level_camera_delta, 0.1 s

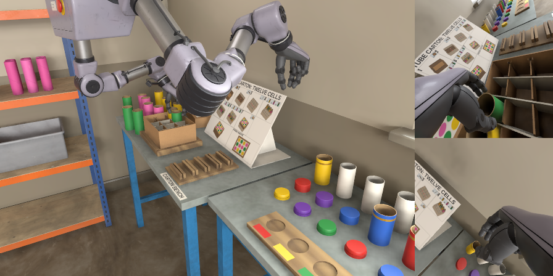R 237 241 940, 0 100 1, 80 -1 60, 21, tips 15 29 124, 22 65 125, 5 65 125, -11 40 66, -27 37 60. L -162 471 1394, -1 100 5, -93 -3 36, 56, tips 15 -11 125, 24 -82 125, 5 -82 126, -11 -41 63, -27 -38 57. Base. Camera 1374, -2 40 92, 100 4 0

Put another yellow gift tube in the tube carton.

R500500500500500500499t500500500i500500499m500500500r500500500l500501499 L498480507500500500501t501500500i500500500m500499500r500501503l500500502 B500500500
